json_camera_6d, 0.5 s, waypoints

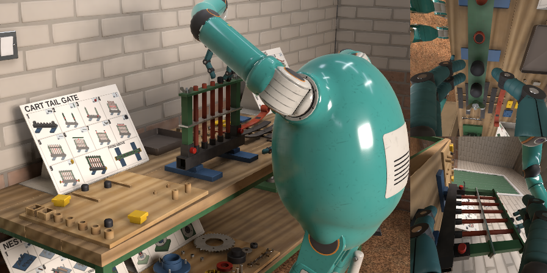R 235 -16 2076, -75 -3 -66, 28 -92 -28, 126, tips 0 -75 146, 12 74 147, -12 74 147. L 51 -213 2034, 6 96 26, -82 -11 57, 40, tips 0 29 146, 12 -28 146, -12 -28 147. Base. Camera 1523, -1 -96 -28
{"right": {"position": [0.235, -0.016, 2.076], "rotation": [0.597, 0.393, -0.700, 0.276, -0.919, -0.281], "gripper": 0.126, "thumb": [0.000, -0.075, 0.146], "index": [0.012, 0.074, 0.147], "middle": [-0.012, 0.074, 0.147]}, "left": {"position": [0.051, -0.213, 2.034], "rotation": [-0.576, 0.246, -0.780, -0.815, -0.107, 0.569], "gripper": 0.040, "thumb": [0.000, 0.029, 0.146], "index": [0.012, -0.028, 0.146], "middle": [-0.012, -0.028, 0.147]}, "base": [0.000, 0.000, 0.000]}

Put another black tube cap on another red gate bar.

{"right": {"position": [0.235, -0.016, 2.076], "rotation": [0.597, 0.393, -0.700, 0.276, -0.919, -0.281], "gripper": 0.126, "thumb": [0.000, -0.075, 0.146], "index": [0.012, 0.074, 0.147], "middle": [-0.012, 0.074, 0.147]}, "left": {"position": [0.040, -0.232, 2.010], "rotation": [-0.577, 0.247, -0.779, -0.815, -0.110, 0.569], "gripper": 0.040, "thumb": [0.000, 0.029, 0.146], "index": [0.012, -0.028, 0.146], "middle": [-0.012, -0.028, 0.147]}, "base": [0.000, 0.000, 0.000]}
